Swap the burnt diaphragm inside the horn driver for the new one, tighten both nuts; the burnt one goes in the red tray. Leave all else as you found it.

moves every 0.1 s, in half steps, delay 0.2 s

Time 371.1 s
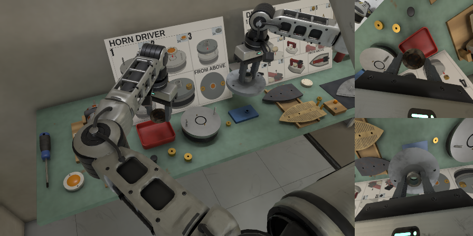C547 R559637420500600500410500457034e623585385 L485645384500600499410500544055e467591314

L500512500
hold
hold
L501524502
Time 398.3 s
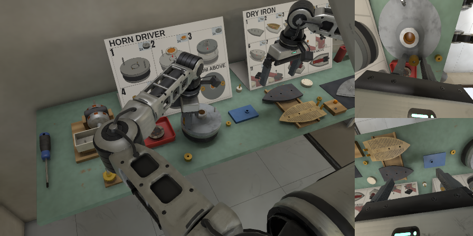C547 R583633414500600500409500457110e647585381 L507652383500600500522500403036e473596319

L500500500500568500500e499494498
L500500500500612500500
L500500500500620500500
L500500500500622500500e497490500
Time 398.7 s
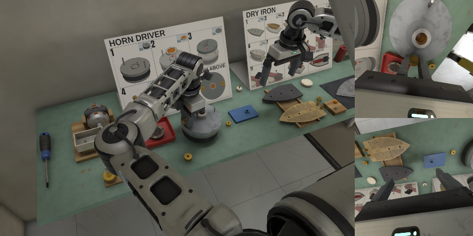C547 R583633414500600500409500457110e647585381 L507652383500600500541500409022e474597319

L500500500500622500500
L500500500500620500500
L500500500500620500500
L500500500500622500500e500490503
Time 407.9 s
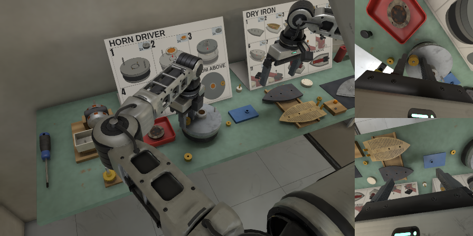C547 R583633414500600500409500458110e647584381 L508652383500600500551500586036e473593320

L500500500500380500500
L500500500500380500500e500500500
L500500500500378500500
L500500500500378500500
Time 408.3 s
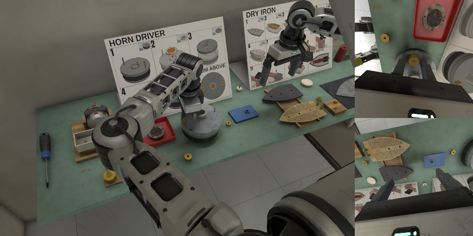C547 R583633414500600500409500457110e647584381 L508652383500600500465500594036e473593320

L500500500500380500500e501500502
L500500500500380500500
L500500500500380500500
L500500500500380500500
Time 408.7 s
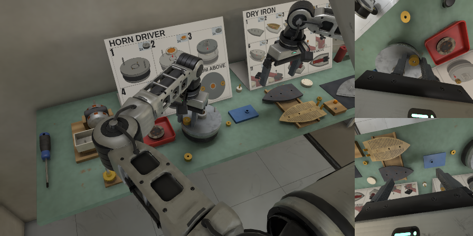C547 R583633414500600500409500457110e647584381 L508652383499600500405499531036e473594320

L500500500500378500500e500502500
L500500500502378499500
L500500500502380499500
L499500498500380500500
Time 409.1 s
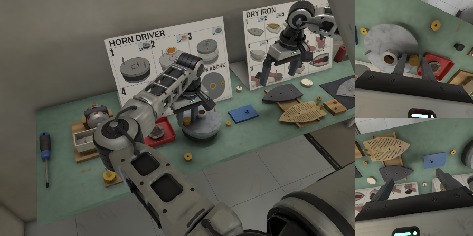C547 R583633414500600500409500458110e647585381 L508652383500600500416500445036e473595320

L500500500500380500500e502504499
L500500500500380500500
L500500500502378499500e499504498
L500502500502378499500
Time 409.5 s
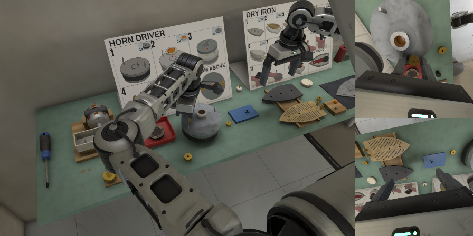C547 R583633414500600500409500457110e647584381 L507652383500600500489500401036e473596319

L500500500500396500476
L500500500500478500500
L500500500500568500500e498488501
L500500500500612500500
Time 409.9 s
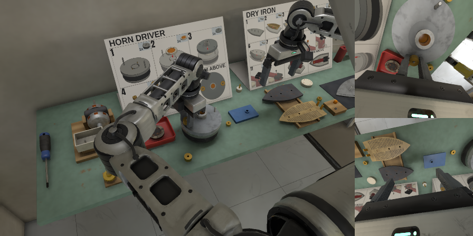C547 R583633414500600500409500457110e647584381 L507652383500600500561500421023e474598319

L500500500500620500500
L500500500500622500500
L500500500500622500500
L500500500500620500500e500488503
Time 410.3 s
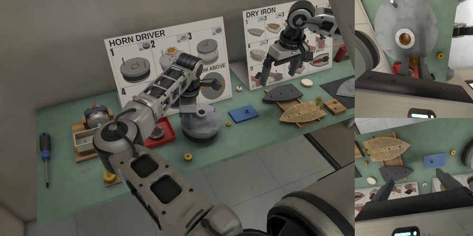C547 R583633414500600500409500458110e647584381 L507652383500600500487500401022e473596319

L500500500500620500500
L500500500500622500500
L500500500500622500500
L500500500500620500500e501494502
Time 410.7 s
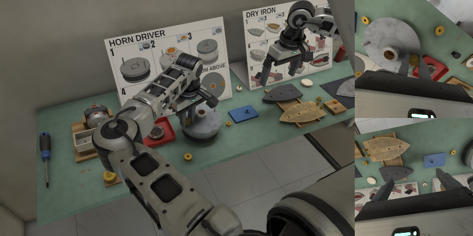C547 R583633414500600500409500458110e647585381 L507652383500600500414500448022e473595319

L500500500500620500500
L500500500501620502500
L500500500501622502500
L500500500500622500500e500494500
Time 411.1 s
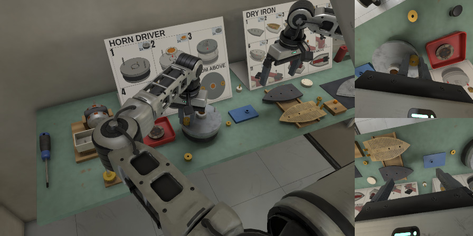C547 R583633414500600500409500457110e647584381 L507652383500600500406500534022e473594319

L500500500500620500500
L500500500501620502500
L500500500501622502500e500492503
L500500500500622500500
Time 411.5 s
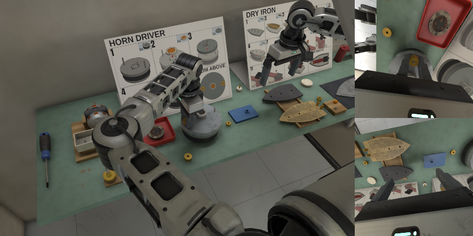C547 R583633414500600500409500457110e647584381 L507652383500600500467500594022e473593320

L500500500500620500500
L500500500500620500500
L500500500500620500500e500494500
L500500500500622500500
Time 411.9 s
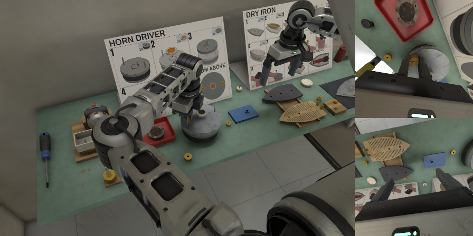C547 R583633414500600500409500458110e647585381 L507653383500600500553500585022e473593320

L500500500500622500500
L500500500500620500500
L500500500500612500500e499496498
L500500500500572500500
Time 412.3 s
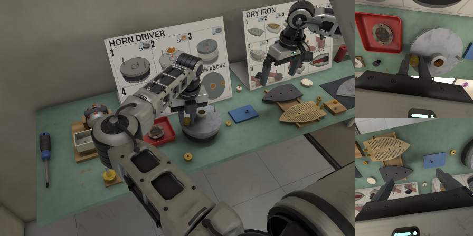C547 R583633414500600500409500457110e647584381 L507653383500600500599500512022e473592320

hold
L500500500500504500500
hold
L500500500500492500514
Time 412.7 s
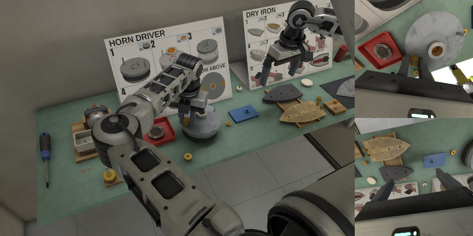C547 R583633414500600500409500457110e647584381 L507653383500600500595500470022e473592320

L500500500500450500500
L500500500500406500500e499500498
L500500500500384500500
L500500500500380500500
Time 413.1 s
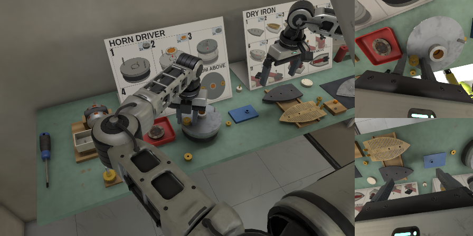C547 R583633414500600500409500457110e647584381 L507653383500600500600500494036e473592320

L500500500500380500500e499500498
L500500500500380500500
L500500500500378500500
L500500500500378500500e500502500
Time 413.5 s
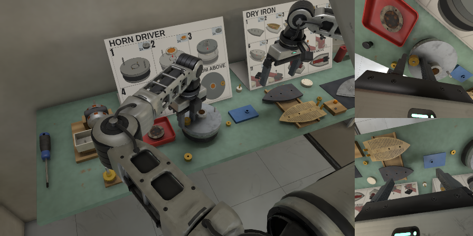C547 R583633414500600500409500458110e647584381 L507653383500600500569500573036e473592320

L500500500500380500500
L500500500500380500500
L500500500500380500500e501500502
L500500500500378500500
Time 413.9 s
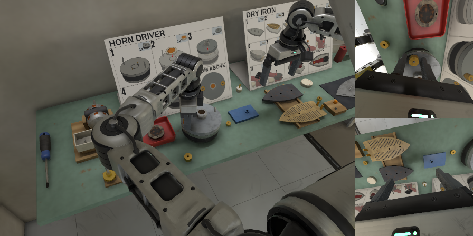C547 R583633414500600500409500458110e647584381 L508653383500600500486500599036e473593320

L501500502500378500500
L500502500500380500500
L500500500500380500500e500500500
L500500500500380500500
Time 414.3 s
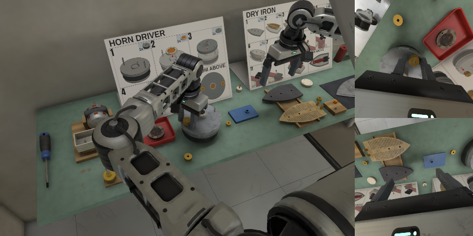C547 R583633414500600500409500457110e647584381 L508653383500600500414500551036e473594320

L500498500500380500500
L500500500502378499500
L500502500502378499500e499504498
L500500500500380500500
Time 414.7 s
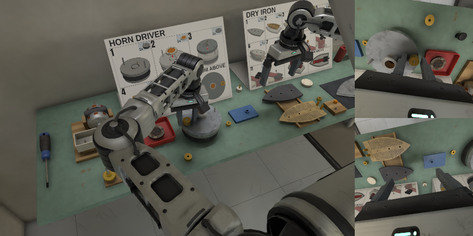C547 R583633414500600500409500457110e647585381 L508652383500600500406500466036e473595320

L500500500500380500500
L500500500500380500500e501502502
L500500500500378500500
L500500500502378499500
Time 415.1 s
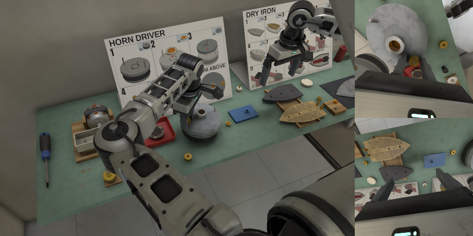C547 R583633414500600500409500457110e647584381 L508653383500600500468500405036e474596319

L500500500502380499500
L500500500500396500476e501500502
L500500500500478500500
L500500500500566500500
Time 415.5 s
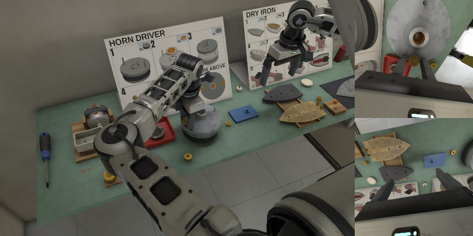C547 R583633414500600500409500457110e647585381 L507653383500600500552500415034e473597319

L500500500500608500500
L500500500500618500500
L500500500500618500500e500488503
L500500500500618500500
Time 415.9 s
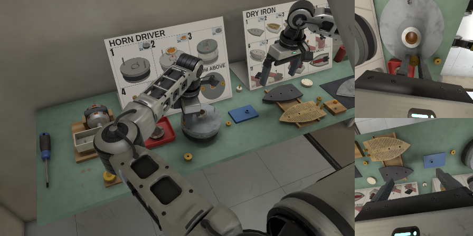C547 R583633414500600500409500458110e647585381 L507653383500600500511500401022e473597319

L500500500500618500500
L500500500500618500500
L500500500500618500500e500494500
L501500502500618500500
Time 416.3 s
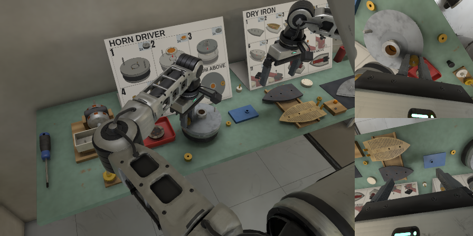C547 R583633414500600500409500457110e647585381 L507653383500600500431500428022e473595319

L501500502500618500500
L501500502500618500500e500494500
L501500502500618500500
L501500502501620502500
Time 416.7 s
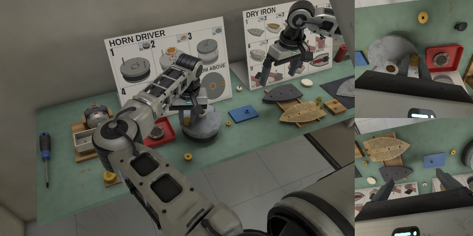C547 R583633414500600500409500457110e647584381 L507653383500600500400500507022e473595319

L501500502501620502500
L501500502500618500500e500494500
L501500502500618500500
L501500502500610500500
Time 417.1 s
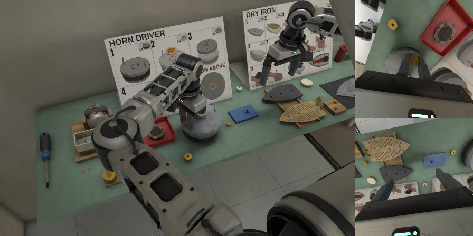C547 R583633414500600500409500457110e647584381 L507653383500600500441500581022e473594319

L503500500500570500500
L503500500500526500500
hold
hold
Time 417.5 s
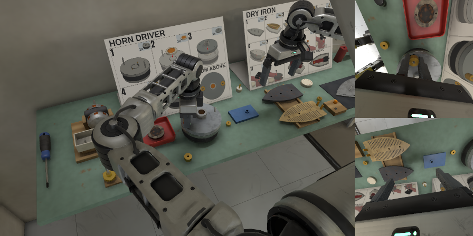C547 R583633414500600500409500457110e647584381 L507653383500600500500500600022e473593320

L501500502500516500500
L500500500500532500500e499494498
L500500500500538500500
L502500499500538500500
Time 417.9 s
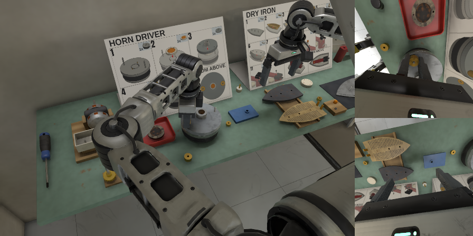C547 R583633414500600500409500458110e647584381 L507653383500600500506500600022e473593320

L502500499500538500500
L503500500500540500500
L502500499500540500500
L502500499500540500500
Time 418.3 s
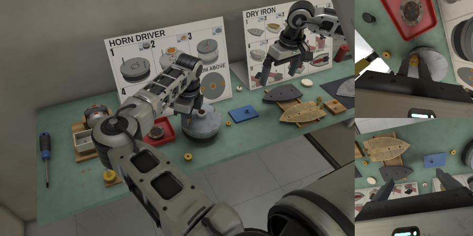C547 R583633414500600500409500457110e647584381 L507653383500600500537500593022e473593320

L502500499500538500500
L502500499500538500500
L502500499500540500500e500490503
L502500499500540500500
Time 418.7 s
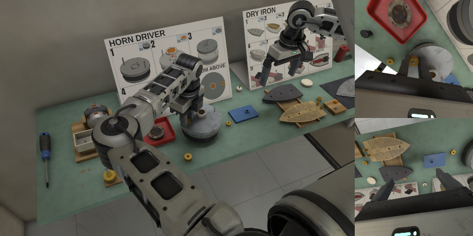C547 R583633414500600500409500458110e647584381 L507653383500600500562500579022e473593320

L502500499500540500500
L500500500500540500500
L500500500500540500500
L502500499500538500500
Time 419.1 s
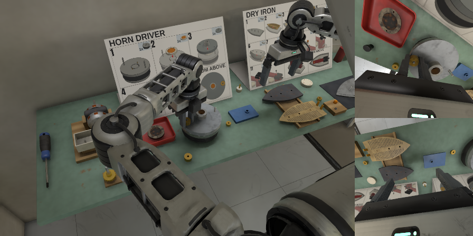C547 R583633414500600500409500458110e647585381 L507653383500600500582500557022e473592320

L502500499500528500500
L502500499500520500500
L500500500500494500500
hold
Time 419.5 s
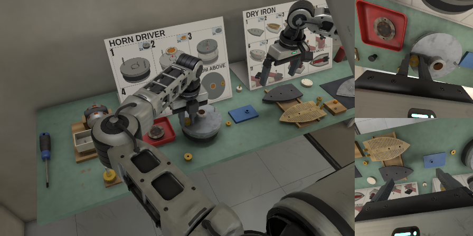C547 R583633414500600500409500457110e647585381 L507653383500600500593500537022e473592320

hold
hold
hold
L500500500500498500518
L500498500
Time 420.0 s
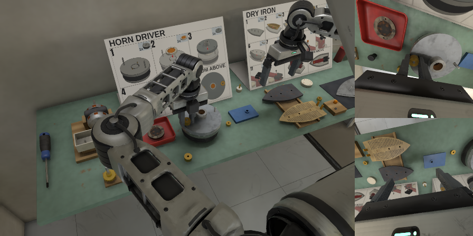C547 R583633414500600500409500457110e647585381 L507653383500600500592500540022e473592320

L504488502
L501474502
L500462500
L498458497500492500500
